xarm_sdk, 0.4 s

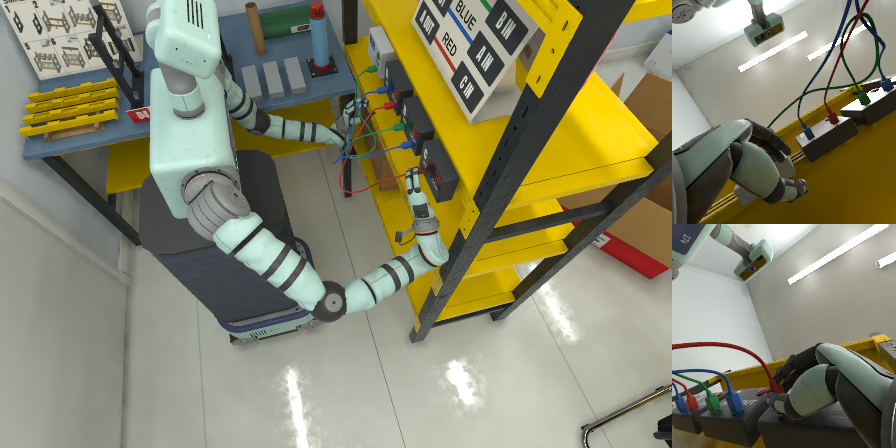R 519 -186 1066, 26 96 9, -30 -1 95, 6, tips 14 28 104, 21 47 104, 5 47 106. L 510 177 949, 82 -33 46, 48 -2 -88, 34, tips 13 -16 104, 18 -62 105, 4 -62 105. Base. Camera 229 -717 1829, 8 50 -86, 97 -23 -5
right.set_servo_cartesian([518.9, -185.6, 1066.0, 84.6, 16.8, 163.3])
right.set_gripper_position(67)
right.move_thumb(14.3, 28.1, 104.1)
right.move_index(20.7, 47.3, 103.8)
right.move_middle(5.0, 46.7, 105.7)
left.set_servo_cartesian([510.4, 177.1, 948.9, -62.2, 8.3, -107.6])
left.set_gripper_position(355)
left.move_thumb(13.0, -15.9, 104.4)
left.move_index(17.7, -62.1, 105.1)
left.move_middle(3.8, -62.3, 105.4)
base.move(0.0, 0.0, 0.0)

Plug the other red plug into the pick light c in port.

right.set_servo_cartesian([520.0, -185.5, 1066.9, 84.6, 16.8, 163.2])
right.set_gripper_position(0)
right.move_thumb(17.7, 60.3, 88.0)
right.move_index(16.5, 30.3, 95.6)
right.move_middle(4.3, 33.0, 98.4)
left.set_servo_cartesian([510.3, 177.2, 948.9, -62.2, 8.2, -107.6])
left.set_gripper_position(356)
left.move_thumb(12.3, -15.9, 104.1)
left.move_index(17.7, -62.2, 105.4)
left.move_middle(4.2, -62.1, 105.5)
base.move(-0.1, 0.0, 0.0)
